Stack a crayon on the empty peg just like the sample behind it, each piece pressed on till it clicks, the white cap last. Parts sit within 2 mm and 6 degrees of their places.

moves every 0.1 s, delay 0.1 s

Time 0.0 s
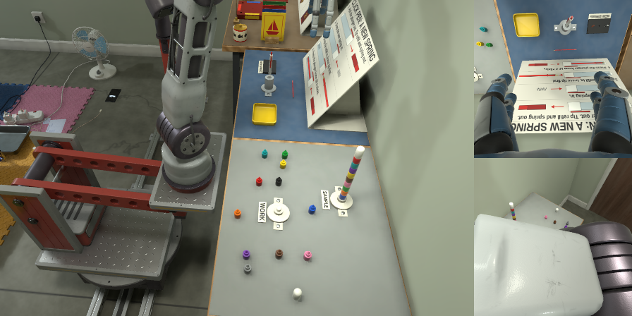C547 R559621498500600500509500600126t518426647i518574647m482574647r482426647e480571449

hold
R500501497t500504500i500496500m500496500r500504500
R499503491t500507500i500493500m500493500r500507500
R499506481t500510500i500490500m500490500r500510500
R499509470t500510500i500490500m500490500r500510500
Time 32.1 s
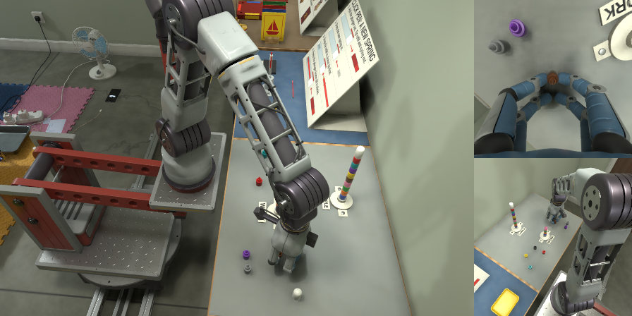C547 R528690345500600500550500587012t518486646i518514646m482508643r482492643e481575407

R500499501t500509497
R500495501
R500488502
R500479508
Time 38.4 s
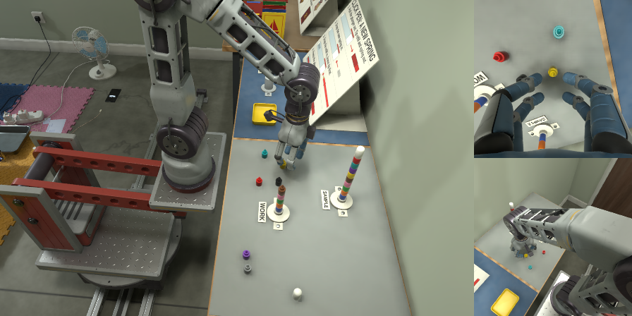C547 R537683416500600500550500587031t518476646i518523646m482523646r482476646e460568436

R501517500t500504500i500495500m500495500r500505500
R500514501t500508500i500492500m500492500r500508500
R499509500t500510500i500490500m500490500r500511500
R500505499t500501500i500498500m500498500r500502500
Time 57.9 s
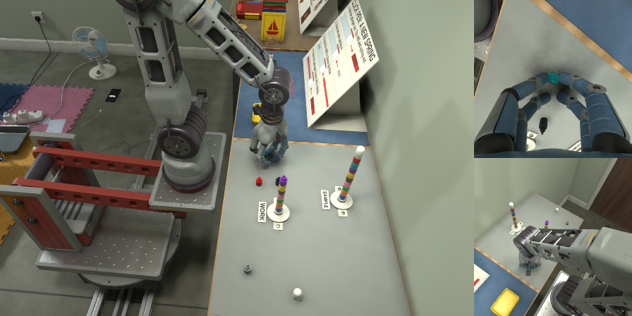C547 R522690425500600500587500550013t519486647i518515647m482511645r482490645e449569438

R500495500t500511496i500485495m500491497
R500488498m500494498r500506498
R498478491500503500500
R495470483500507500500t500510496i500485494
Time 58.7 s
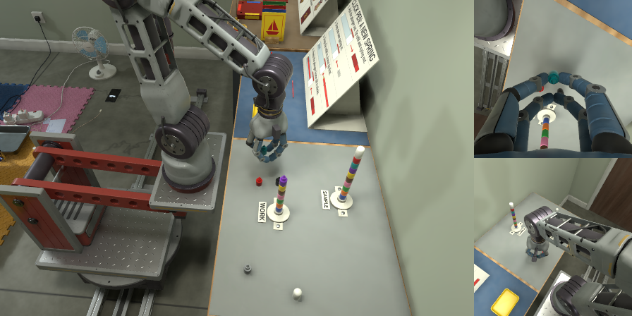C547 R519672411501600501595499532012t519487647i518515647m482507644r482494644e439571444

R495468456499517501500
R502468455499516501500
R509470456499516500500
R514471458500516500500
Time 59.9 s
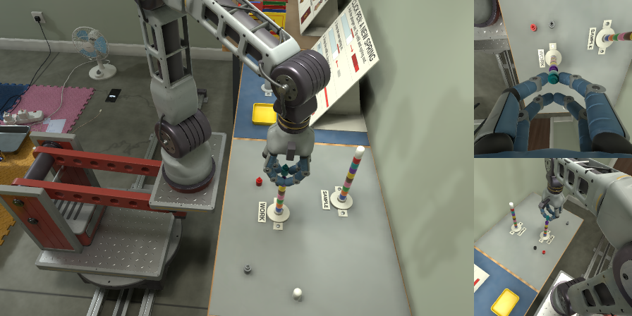C547 R525649373500600500599500489012t519487647i518515647m482507644r482494644e458568437

hold
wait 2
R499503499
R499506499
R500508499
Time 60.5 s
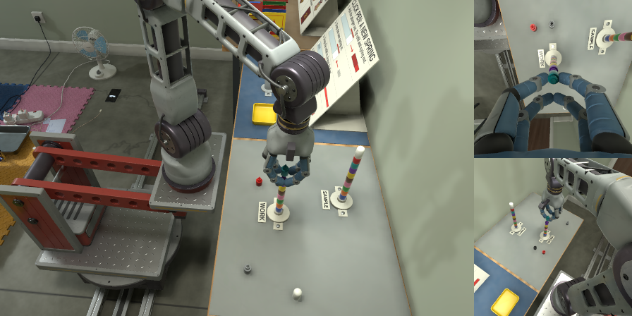C547 R525649373500600500599500489012t519487647i518515647m482507644r482494644e458568437

R500508500
R500508501
R500507501
R501506500
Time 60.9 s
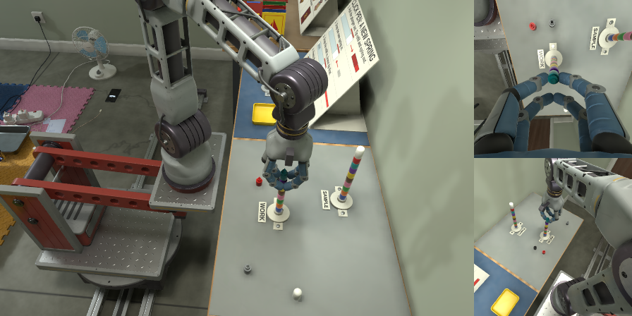C547 R525653373500600500599500489012t519487647i518515647m482507644r482494644e459568437

R501505500
R500505501
hold
R500504500
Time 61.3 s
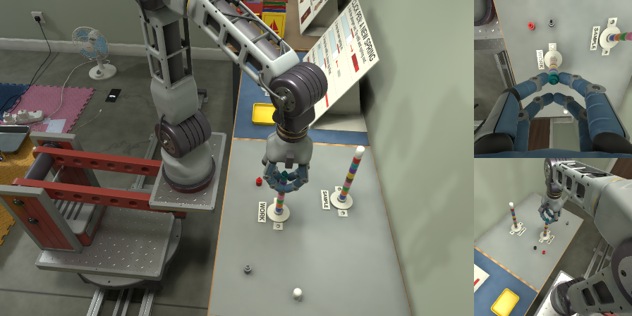C547 R525654373500600500599500489011t519487647i518515646m482507644r482494644e459568436

R500504500
R500504500500500500500
hold
R500503500t500507497i500489496m500496498r500504498
Rt500502499i500496499m500499499r500501499
Rt500499500i500501500m500501500r500499500
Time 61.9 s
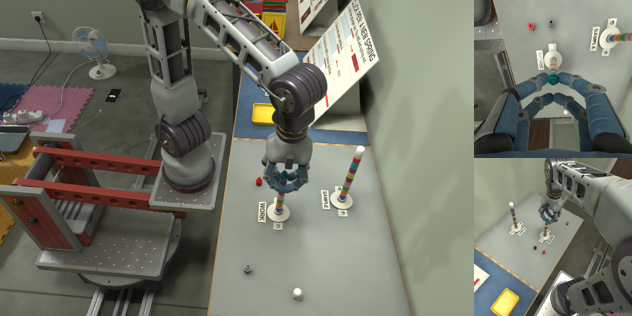C547 R526655373500600500599500489012t519487647i518515646m482507644r482494644e459568436

R500502501
R500499501t500499500i500501500m500501500r500499500
R500495500t500499500i500501500m500501500r500499500
R500490501t500497500i500503500m500503500r500497500
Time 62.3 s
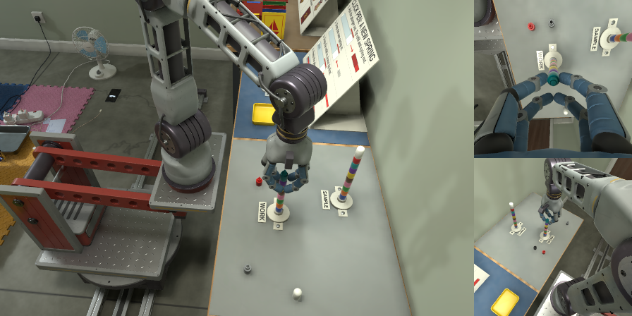C547 R526655373500600500599500489015t519485647i518517646m482508644r482493644e459568436

R501484507t500494500i500507500m500509501r500490501
R501481515t500492500i500509500m500512502r500487502
R500490528i500506500m500511502r500488502
R498501539i500502500m500507501
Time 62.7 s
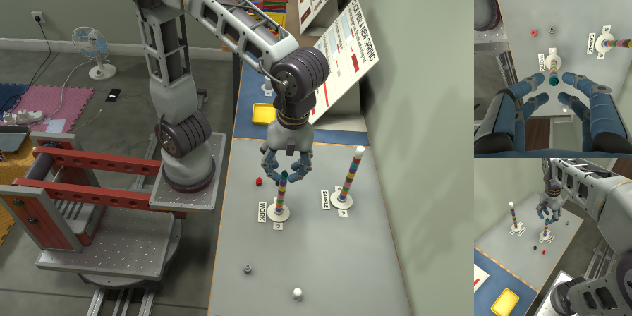C547 R526648378500600500599500489029t519478647i518524646m482517645r482483645e457568439

R488508541501502500500i500499500m500504501r500496501
R478510537501505500500
R473515528500510500500r500498500
R475517518500512500500m500501500r500499500
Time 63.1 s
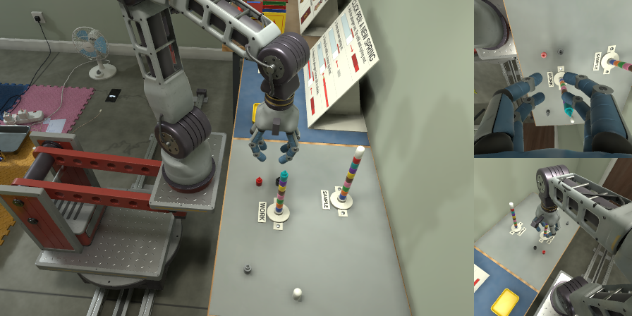C547 R519652394500600500599500484031t519476647i518524646m482523647r482478646e445570446

R485511508501508500500
R496503502
hold
hold
R500505500
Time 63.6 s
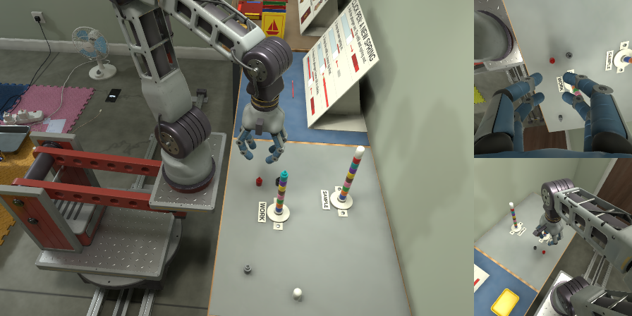C547 R514656398500600500597500474031t519476647i518524646m482523646r482477646e439571451

R500512500500501500500
R499521500500507500500
R498529501500512500500
R498533501500515500500
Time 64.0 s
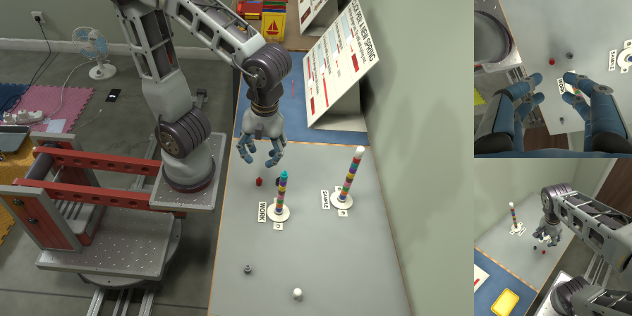C547 R514661398500600500595500470031t519476647i518524646m482523646r482477646e440571450

R498532501500516500500
R498528500500512500500
R499524500500506500500
R499518500
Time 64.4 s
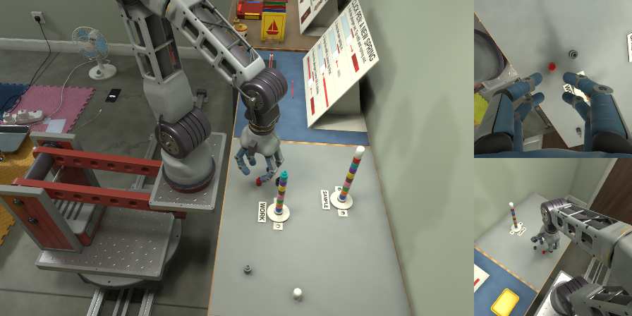C547 R513674398500600501587501451031t519476647i518524646m482523646r482477646e444570447

R500511500
R500505500
hold
hold
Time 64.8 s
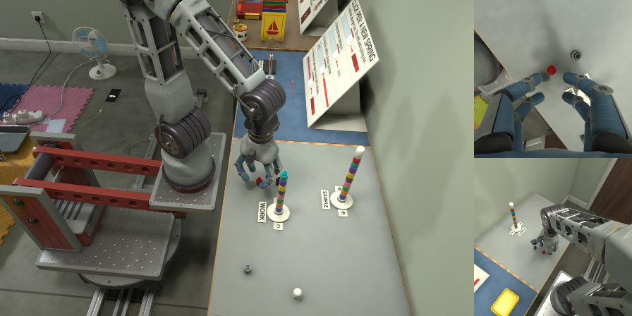C547 R513680398500600501586501449031t519476647i518524646m482523646r482477646e447570445

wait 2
R500503500
R500507500
R500513501
R500518501t500503500i500499500m500499500r500501500
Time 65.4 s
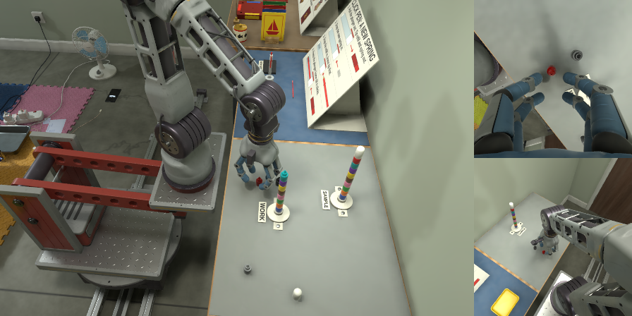C547 R513681398500600501586501449031t519476647i518524646m482523646r482477646e448569445

R499517501t500506500i500495500m500495500r500505500
R499513501t500509500i500492500m500492500r500508500
R500509500t500506500i500489500m500489500r500511500
R501506500t500506500i500495500m500495500r500505500
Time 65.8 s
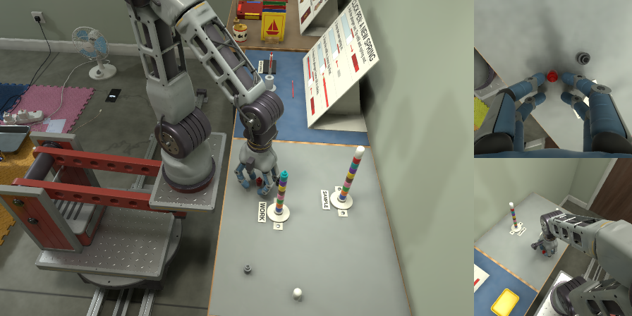C547 R513688398500600501586501449022t519482647i518520646m482519647r482481646e451569442

Rt500502500m500495500r500505500
Rt500504499i500496499m500497499r500503499
Rt500506497i500491496m500492497r500507497
Rt500510496i500486494m500489495r500511495
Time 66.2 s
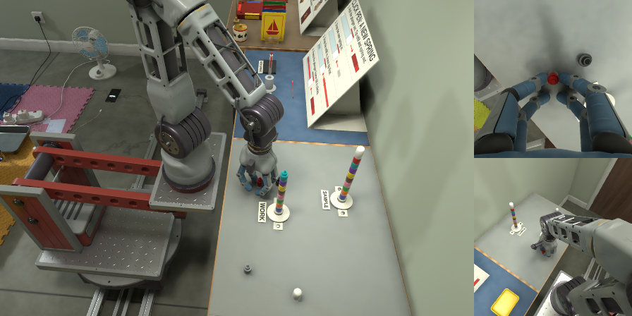C547 R513690398500600500586500449014t519486647i518516647m482512646r482488646e452569441

R500499500t500509496
R500495500t500510496i500486495m500493497r500507497
R500488499
R501475499
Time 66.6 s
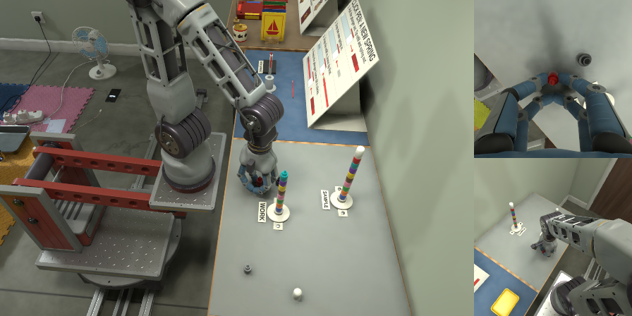C547 R513689398500600500586500449012t519487647i518514646m482506644r482494644e452569442

R503464498
R504455494
R506451488
R508452481
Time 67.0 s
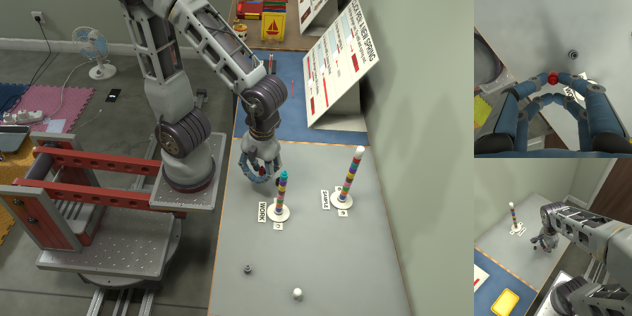C547 R514674397500600500586500449011t519487647i518514646m482506644r482494644e445570447

R510455475
R512459471
R514463469
R513468471
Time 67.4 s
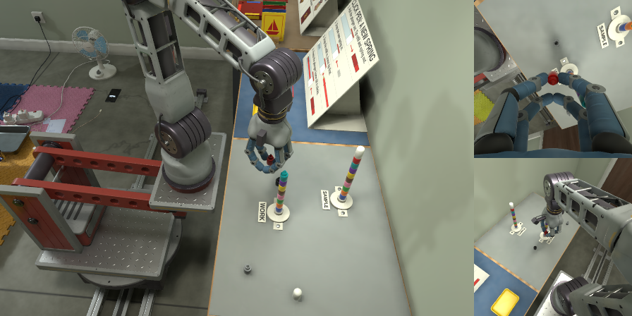C547 R518654387500600501586500449011t519487647i518514646m482506644r482494644e448570446

R511474473
R509483478
R508491484
R505500491
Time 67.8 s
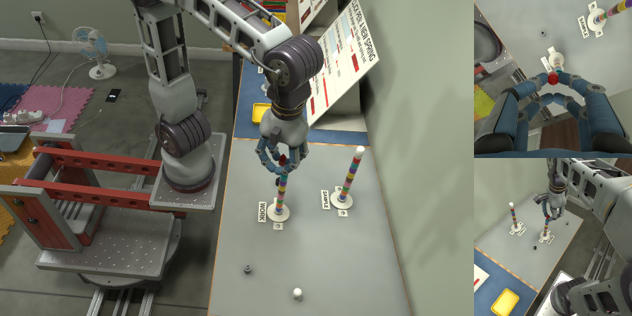C547 R523643376500600501586501449011t519487647i518514646m482506644r482494644e455569440

R502506496
hold
R500502500
hold
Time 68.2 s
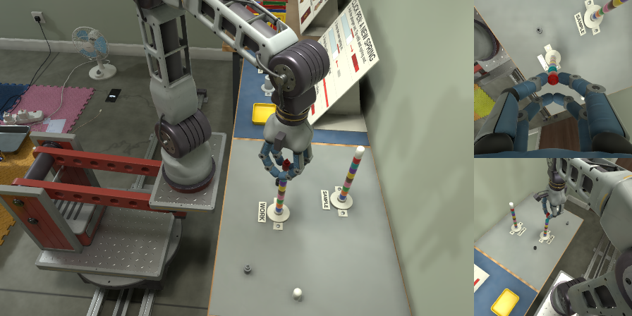C547 R524644373500600501586501449011t519487647i518514646m482506644r482494644e457568438

hold
hold
R499503500
R499506501
R500508501
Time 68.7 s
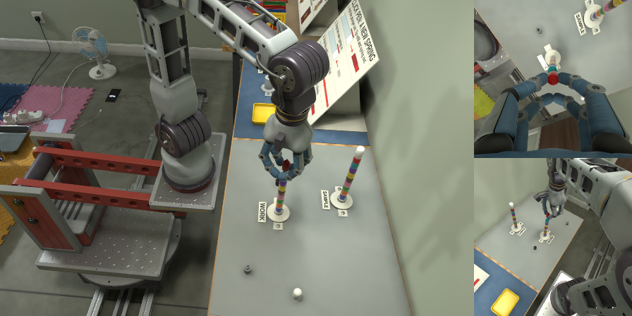C547 R524644373500600500586500449011t519487647i518514646m482506644r482494644e457568438

R500508500
R500508500
R500508500
R500507500
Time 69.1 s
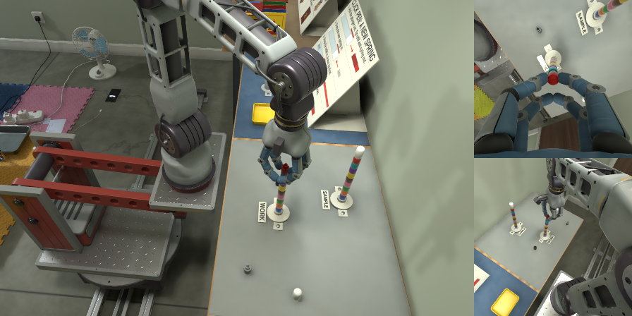C547 R524648374500600501586501449011t519487647i518514646m482506644r482494644e457568438

R500505500
R500504500
R500504500
R500504500
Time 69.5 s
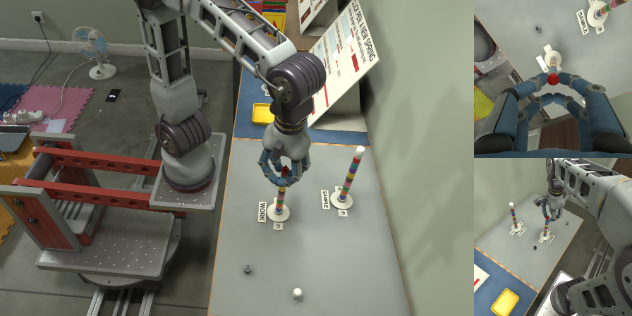C547 R524650374500600501586500449011t519487646i518514646m482506644r482494644e458568438

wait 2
Rt500505498i500493498m500497499r500503499
R500502500t500501500i500499500m500499500r500501500
Rt500499500i500501500m500501500r500499500
hold
R500496499499500500500t500499500i500501500m500501500r500499500
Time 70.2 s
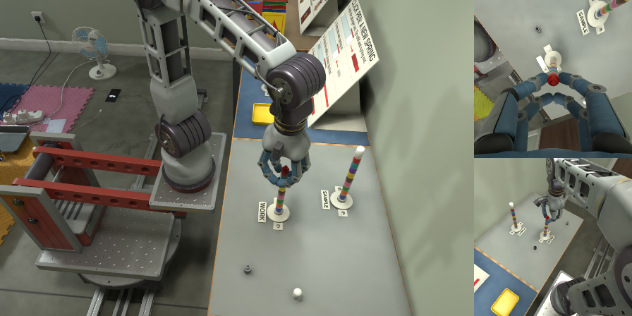C547 R524650374500600501586500449014t519486647i518516647m482507644r482493644e458568438

R499490497t500499500m500501500r500499500
R497492489t500495500i500505500m500505500r500495500
R495500478t500490499i500509499m500512501r500488501
R493510468t500492500i500507500m500513502r500487502
